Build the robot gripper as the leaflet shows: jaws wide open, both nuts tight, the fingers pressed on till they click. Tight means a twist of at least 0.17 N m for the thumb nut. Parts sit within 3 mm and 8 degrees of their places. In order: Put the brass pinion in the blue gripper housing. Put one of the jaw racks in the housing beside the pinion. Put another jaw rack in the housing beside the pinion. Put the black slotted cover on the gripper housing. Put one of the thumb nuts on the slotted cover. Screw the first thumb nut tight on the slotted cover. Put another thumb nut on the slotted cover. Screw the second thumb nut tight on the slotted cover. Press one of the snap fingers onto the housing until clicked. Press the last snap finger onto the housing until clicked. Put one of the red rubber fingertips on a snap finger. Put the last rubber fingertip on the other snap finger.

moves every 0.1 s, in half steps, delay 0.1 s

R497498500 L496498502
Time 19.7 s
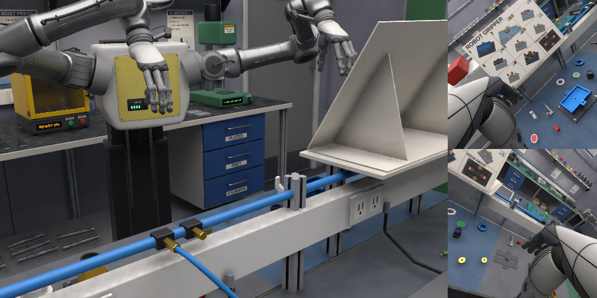C516 R459542517499600503539504408104t509490633i525612635m507613635r489613631e366508515 L584531586498600502460497592104t509510633i525388635m507387635r489387631e575519693

B500500506
B501501520
B502503539
B502504553
B502504558
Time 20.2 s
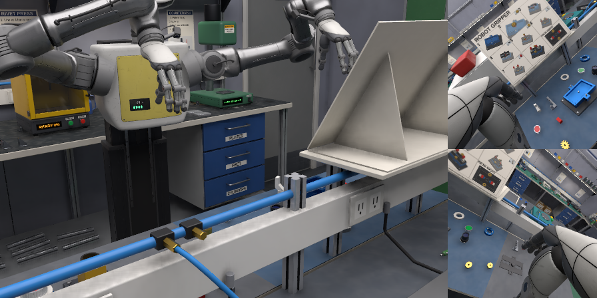C516 R470542519499600503546504411104t509490633i525612635m507613635r489613631e374508512 L588531598498600502454497589104t509510633i525388635m507387635r489387631e573519701

R499498504 B502504555
B502503543
B501501525
hold
hold
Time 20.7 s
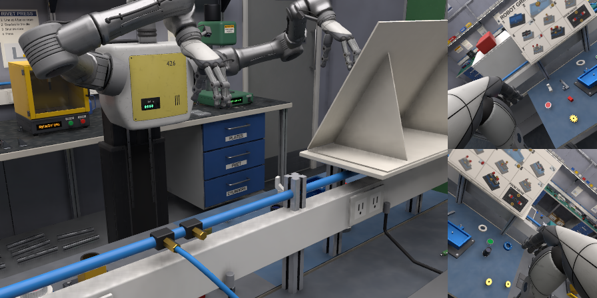C516 R491541528498600503559504419104t509490633i525612635m507613635r489613631e400508506 L597531623497600501441497581104t509510633i525388635m507387635r489387631e565519725

hold
hold
R500498503
Li499500500m500502500
Li497500500m499521498r499511501
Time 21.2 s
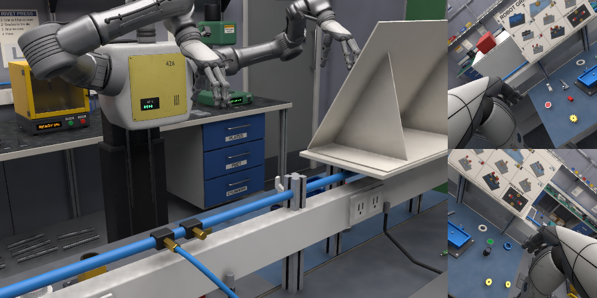C516 R491542528498600503559504419104t509490633i525612635m507613635r489613631e400508506 L597531623497600501441497581104t509510633i525388635m507387635r489387631e565519725

Li494500500m498547484r499545493
Li493500500m500559458r500564468
Lm501543453r501555443
Li497500500m502519466r502526449
hold
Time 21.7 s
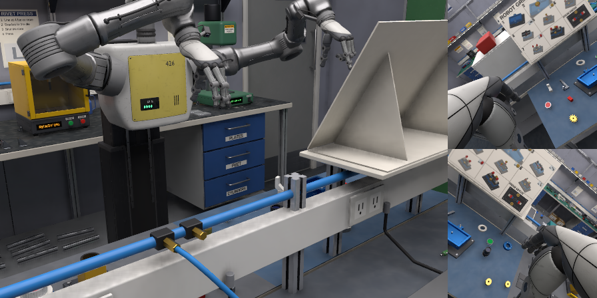C516 R491542528498600503559504419104t509490633i525612635m507613635r489613631e400508506 L597531623497600501441497581074t509510633i517389635m506451592r489456589e565519725

Lm500501493r500500492
Lt500498501i499503501m500500495r500500497
L493510495t501494501i500507501m500500496
L492530488500504500500t501491501i500510501
L491558478500506500500t501490500i500510500
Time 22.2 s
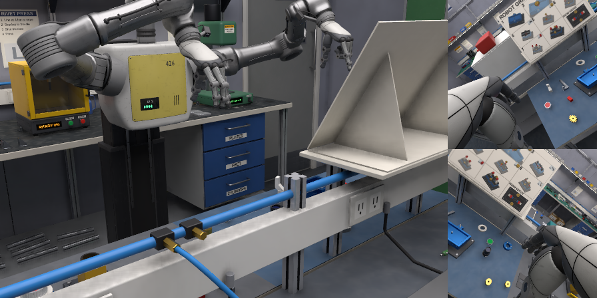C516 R491541528498600503559504419104t509490633i525612635m507613635r489613631e400508506 L596532622497600501442497581068t509507634i516393636m506453581r489456571e565519725

L491578470500508500500i500510500
L489592464499508499500i500510497
L488596463499508499500t500498498i500511493
L488600463499510499500t501495500i500510490
L490598463499510499500t502491497i500510491
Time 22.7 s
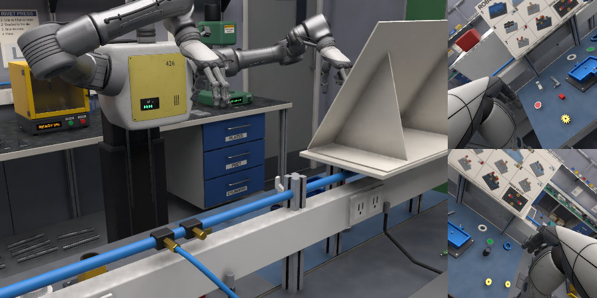C516 R491542528498600503559504419104t509490633i525612635m507613635r489613631e400508506 L594554613498600502447497585049t511497634i516411631m507453580r489456571e566525724

L490598463497510500500t502489493i500504495
L490598463497508500500t503489490i500503498
L489600461499508499500t502490491
L489600461499510499500t500492500i501507498m500500499r500500499
L488598460499510499500t499503503i500501500m500500499r501500500
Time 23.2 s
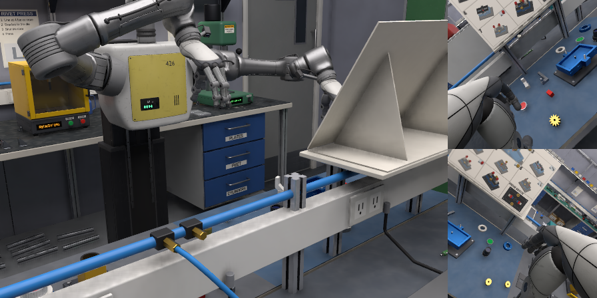C516 R491542528498600503559504419104t509490633i525612635m507613635r489613631e400508506 L592580603498600502455497589029t514481623i516419624m507453580r489456571e569542718

L489598461500510500500t500501498m501500500
L489590464500508500500t500500496m500500501r500500501
L490578468499506499500t501497497i500500499
L491562476499506499500t500492500i501509497m500500498r499500498
L494546481t500500499i500499500m500500499r500500499
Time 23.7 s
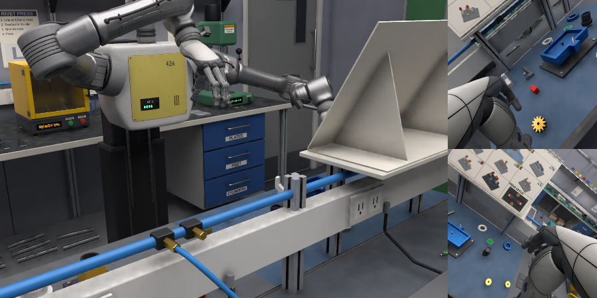C516 R491542528498600503559504419104t509490633i525612635m507613635r489613631e400508506 L590604593497600502461497592027t515480623i517420623m507453581r489456572e569561709

L495526488499502499500t500499499i500501500
L496512496t500502499i499495502m500500501r500500501
hold
hold
Li500499500
hold
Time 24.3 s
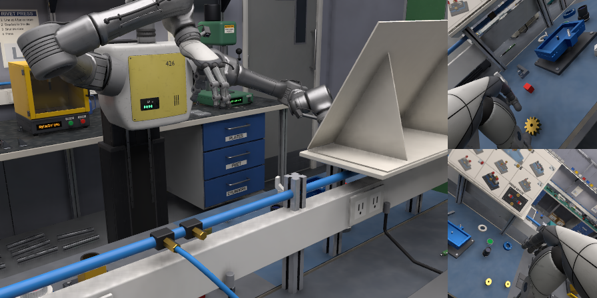C516 R491542528498600503559504419104t509490633i525612635m507613635r489613631e400508506 L590609591498600502463497593026t515479622i517420624m507453580r489456571e568566707

hold
L496494501
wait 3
L499512501
L499528499
L497538500
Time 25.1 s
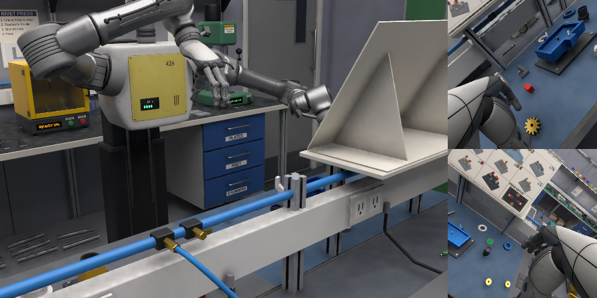C516 R491542528498600503559504419104t509490633i525612635m507613635r489613631e400508506 L590609591498600502463498593026t515479622i517419624m507453580r489456571e568566707

L497536500
L496530501
L496522501
L497510500
L497502500
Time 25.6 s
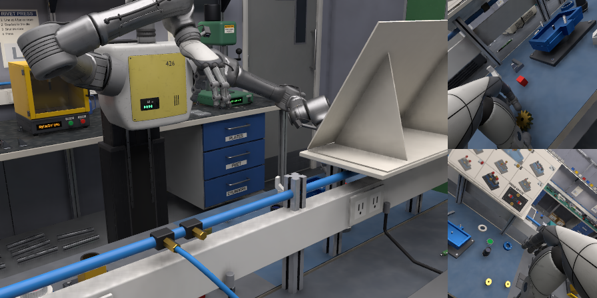C516 R491542528498600503559504419104t509490633i525612635m507613635r489613631e400508506 L589618591498600502463497593026t515479622i517419624m507453580r489456571e566572707

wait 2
L499500501t500497500i500503500
Lt501495500i501505500
L499502501
Lt501496500i501505500
Lt500496500i500504500
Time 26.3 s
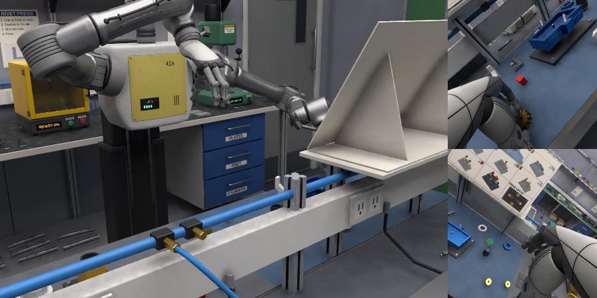C516 R491542528498600503559504419104t509490633i525612635m507613635r489613631e400508506 L590619591498600502463498593021t516475622i517423623m507453580r489456571e565572707

Lt501496500i500504500
Lt501496500i500501501
Lt500498500i500502500
Lt500494498i501507498m500500497r500500498
Lt501490497i502511496r500500497
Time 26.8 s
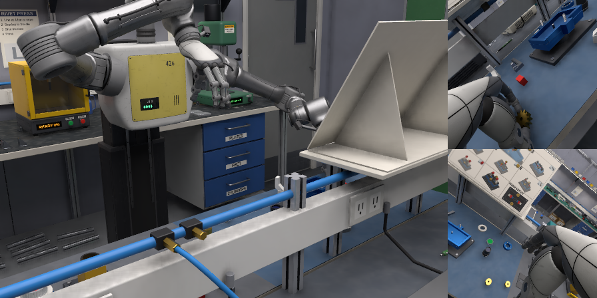C516 R491542528498600503559504419104t509490633i525612635m507613635r489613631e400508506 L590619591498600502463498593016t516471622i517426623m507453580r489456571e565572707

L497498500t501490497i502511496m500500496r500500497
L497492500t501489497i502511497m500500497r500500497
L497486500t500489497m500500497r500500497
L499478501t500489497m500500497r500500497
L499472501t500489497m500500497r500499497
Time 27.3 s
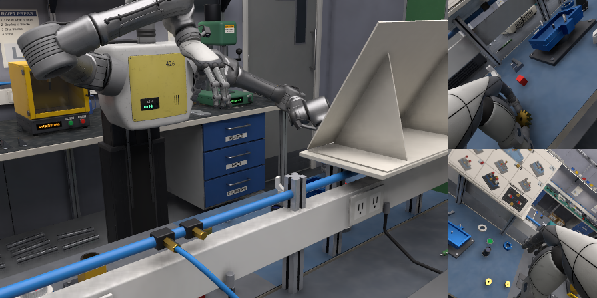C516 R491542528498600503559504419104t509490633i525612635m507613635r489613631e400508506 L590618591498600502463497593014t516471622i518428623m507453575r489456567e566572707

L499466501t500489497m500500497r500499497
L497464500t500489497m500500497r500499497
L496466501t500489497m500500497r500499497
L497470500t500489497m500499497
L499474501t500489497r500499498
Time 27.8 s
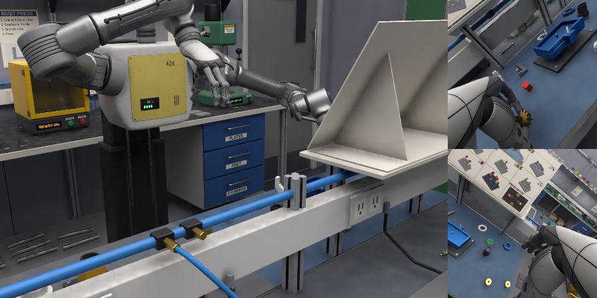C516 R491542528498600503559504419104t509490633i525612635m507613635r489613631e400508506 L589611591498600502463498593014t516471622i518428623m507453570r489455562e567567707

Lt500489497r500499499
Lt501489497m500499499
Lt501489497
Lt501489497
L494494497500502500500t501489497
L488482484500510500500t501489497
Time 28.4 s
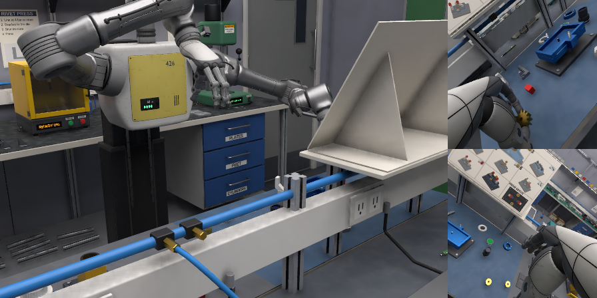C516 R491542528498600503559504419104t509490633i525612635m507613635r489613631e400508506 L590608591498600502463497593015t516471622i518428623m507451568r489454560e568565707

L478468464500520500500t501489497
L463462439500534500500t501489497
L453466419500546500500t501489497
L449472409499554499500t501489497
L445476404497556500500t501489497
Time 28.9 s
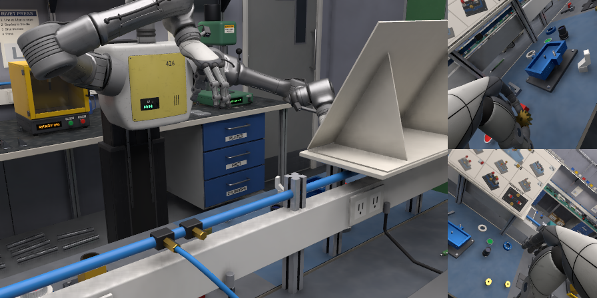C516 R491542528498600503559504419104t509490633i525612635m507613635r489613631e400508506 L582602579499600503485497599015t516471622i518428623m507451568r489454560e573563696

L445480404499556501500t501489497
L445484404499556501500t501489497
L445490404497556500500
L446496408497552500500
L453500419499546501500
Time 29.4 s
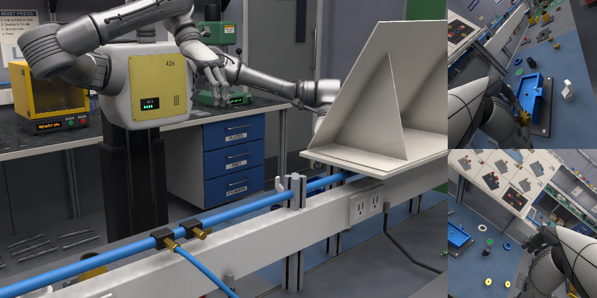C516 R491542528498600503559504419104t509490633i525612635m507613635r489613631e400508506 L566598553500600502534498594015t516471622i518428623m507451568r489454560e576562669

L461504433500538500500
L472510455499528499500
L483512472497516500500
L492510488497508500500
hold
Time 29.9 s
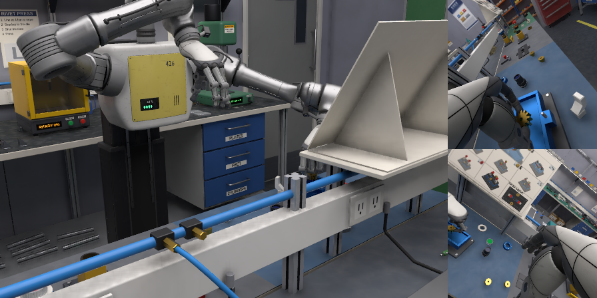C516 R490542527498600503559504419104t509490633i525612635m507613635r489613631e400508506 L556600537500600502561498579015t516471622i518428623m507451568r489454560e573563649

hold
L499496501500498500500
hold
hold
L500504503
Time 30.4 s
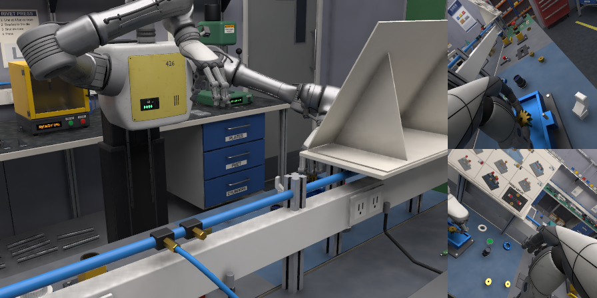C516 R491542527498600503559504419104t509490633i525612635m507613635r489613631e400508506 L555601537500600502562498579015t516471622i518428623m507451568r489454560e572563648

L500510503
L500512503
L499510501
L499508501
L499506501
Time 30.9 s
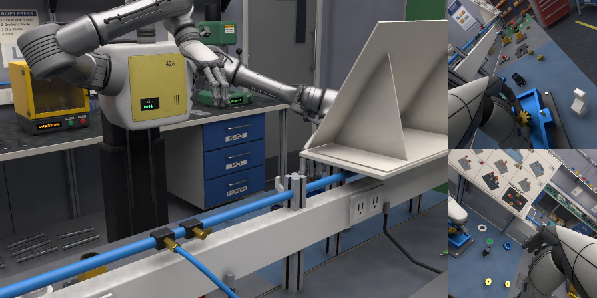C516 R491542527498600503559504419104t509490633i525612635m507613635r489613631e400508506 L556603537500600502562499579015t516471622i518428623m507451568r489454560e572564648

L500504503
hold
L499500501
hold
hold
hold
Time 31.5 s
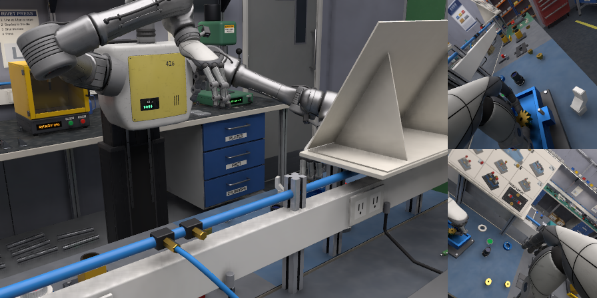C516 R491542527498600503559504419104t509490633i525612635m507613635r489613631e400508506 L556605537500600502562498579015t516471622i518428623m507451568r489454560e572565649

L497500503
L499502501
L499504501
L499504501
L499504501
L499502501
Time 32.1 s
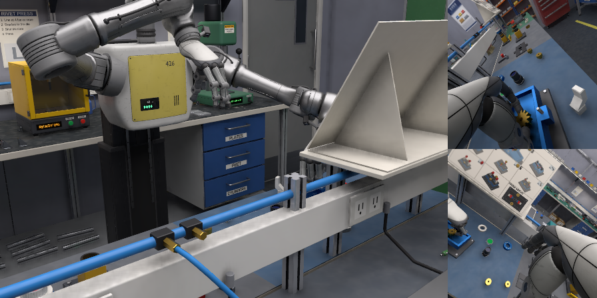C516 R491542527498600503559504419104t509490633i525612635m507613635r489613631e400508506 L556606537500600502562498579015t516471622i518428623m507451568r489454560e571565649

hold
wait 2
Rm500499500
Ri497500500m499484499r500491501
Ri494500500m498457486r499460495
Ri493500499m499441461r500434467
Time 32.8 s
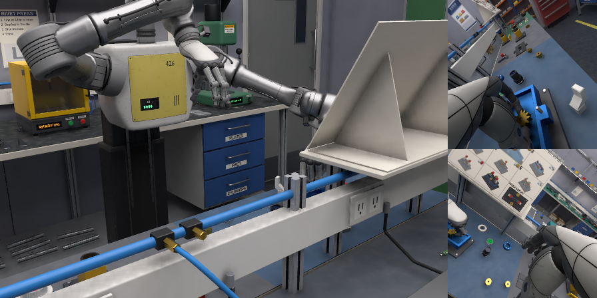C516 R491542527498600503559504419104t509490633i524612635m506609635r489612632e400508506 L556606537500600502562498579015t516471622i518428623m507451568r489454560e571566649

Ri494500499m501453449r500443446
Rm502477460r502471450
Rm501494481r501494473
Rm501499494
Rm500500498r500500495
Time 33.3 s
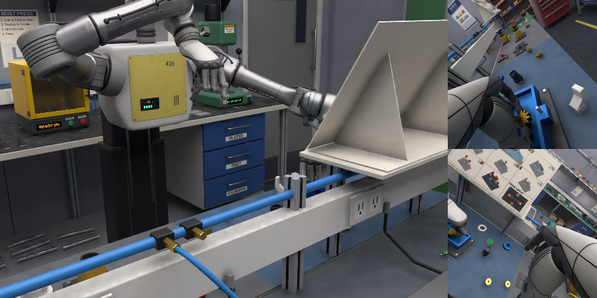C516 R491542527498600503559504419074t509490633i516612634m507547582r489543577e400508506 L556606537500600502562498579015t516471622i518428623m507451568r489454560e571566649

hold
hold
hold
Rt501505501i500491502 Lt501495499i501506498
Rt501509501i500488502 L499496501t500499500i500501500
Rt502511500i500486501 Lt500501500i500499500
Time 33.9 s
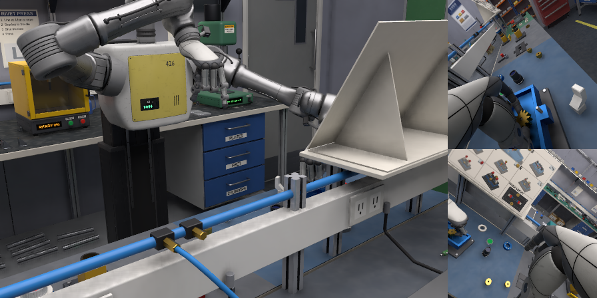C516 R491542527498600503559504419072t509491633i516611634m507547580r489543572e400508506 L556606537500600502562498579015t516471622i518428623m507451568r489454560e571566649

Rt502511500i500488498 Lt500501500
Rt502509499i500490495 Lt500501500i500499500
Rt502510496i500490492 L499494501t500501500i500499500
Rt502510493i500491491 L499478501t500501500
Rt503510490i501490493 L501460504500496500500
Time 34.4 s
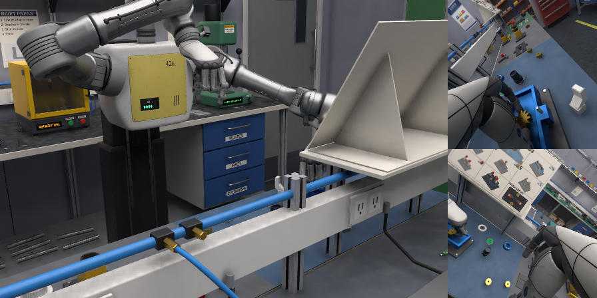C516 R491542527498600503559504419044t512508633i516589631m507547580r489543572e400508506 L556606537500600502562498579018t516473622i518426624m507451568r489454560e571566649

Rt503510492i501490496 L518442514500484500500t500501500m500501503r500501503
Rt502510495i501490498 L539436524500470500500i499499500m500501506r500501506
Rt501508498i500494499 L561446537500456500500t500501500m500501506
Ri500496500 L574460546500444500500m500500507r500501506
Rt501504500 L580472552501440501500m500500506r500501505
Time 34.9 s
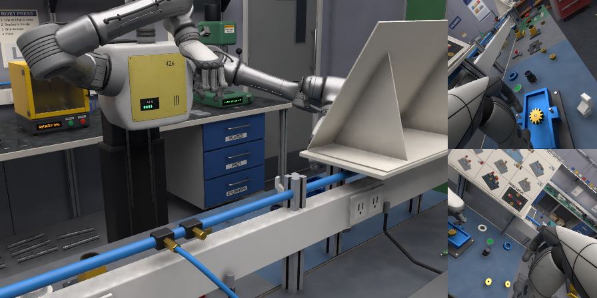C516 R490542527498600503559504419021t515523622i517574623m507547580r489543572e400508506 L564593541500600501545499589019t516474622i517425623m507452573r489455565e575560655

Rt501504500 L580474552500438500500m500501505r500502504
Rt500499500i501496499r500500499 L578478550501438499500m500501503r500501503
Rt500505498i502491497m500500497r500500497 L578480550501440499500
Rt500501500i500499500m500500501r500501500 L580480549500440500500m500500501
Ri499503501m500500501r500500501 L580484549500440500500
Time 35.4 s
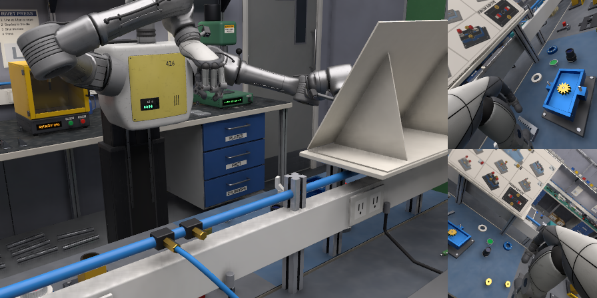C516 R491542528498600503559504419016t516527622i518570623m507547579r489543571e400508506 L589587554499600502492498600019t516474622i517424623m507453579r489457571e578557671

L572484543501446499500
L559488538501454499500
L547490530501462499500
L533492521501472499500
L515494511501486499500
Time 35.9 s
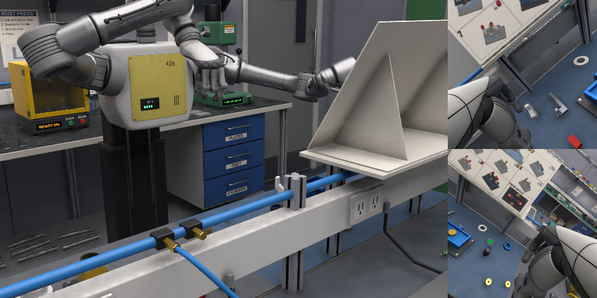C516 R491542528498600503559504419015t516528622i518573624m507547580r489543572e400508506 L608584567497600501449498586019t516474622i517424623m507453580r489457571e578555678

hold
L499498501
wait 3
R496498501
R494498503
hold
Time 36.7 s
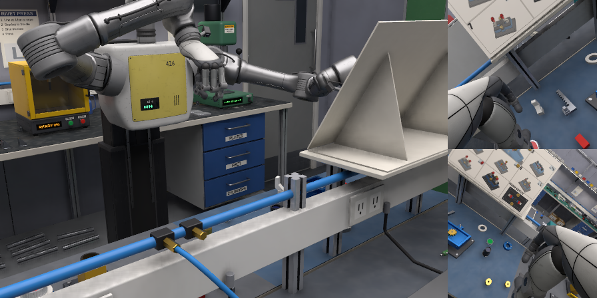C516 R491542528498600503559504419015t516528622i518573624m507547580r489543572e400508506 L611584569497600501444497583019t516474622i517424623m507453580r489457571e578555678

hold
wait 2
R497500506503498500500
R498504513509496498500
R498508521514494495500e487508498
R497510530520490495500e482506498
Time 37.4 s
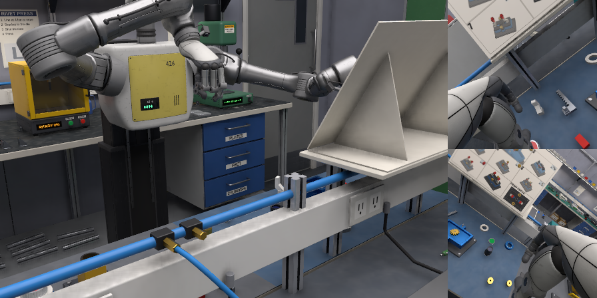C516 R490542529498600505560505420015t516528622i518573624m507547580r489543572e399508506 L611584569497600501444497583019t516474622i517424623m507453580r489457571e578555678

R497510538526488493500e476510498
R496510549533488489500e472516496
R496504558542488486500e466518496
R496494564549488482500e462518497
R495486569555488480500e455522498
